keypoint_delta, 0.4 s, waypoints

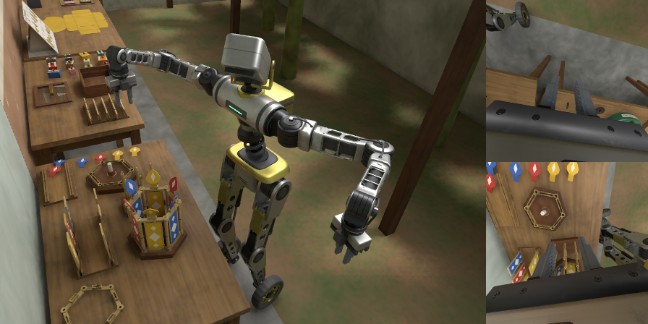R -451 837 1388, 0 100 0, 81 0 59, 39. L 336 891 685, 0 100 0, 44 0 -90, 27. Base. Camera 1233, 3 63 77, 100 -5 0

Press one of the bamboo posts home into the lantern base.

R500500501500500499500500499 L499500499500500501500500501 B500500570
